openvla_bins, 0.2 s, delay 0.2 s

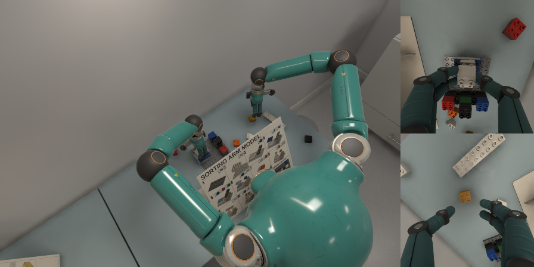R 267 -120 1246, 9 50 86, 12 85 -51, 45, tips 0 -32 146, 12 31 147, -12 31 146. L -5 80 1179, 9 50 86, -55 -69 46, 25, tips 0 20 145, 12 -22 146, -12 -22 146. Base. Camera 1932, -9 -51 -86

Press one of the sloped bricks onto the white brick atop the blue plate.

128 128 128 128 128 128 91 128 128 128 128 128 128 128 128 128 127 128 129 128 128 128 22 128 128 128 128 128 128 128 128 128 128 128 128
